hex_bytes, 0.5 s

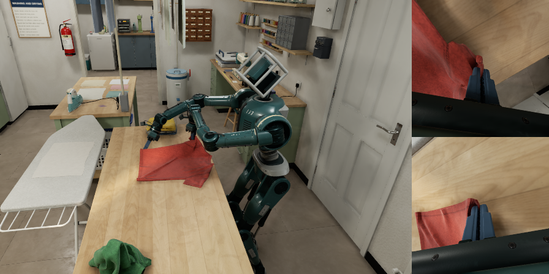R -351 855 1488, -45 80 -40, -17 36 92, 2. L -59 811 1577, -4 98 22, 52 -16 84, 3. Base. Camera 1790, 1 46 89, 100 -2 0

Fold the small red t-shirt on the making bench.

82B76A7D464585A6F9FFF7277067217A58184BBFCC800800800
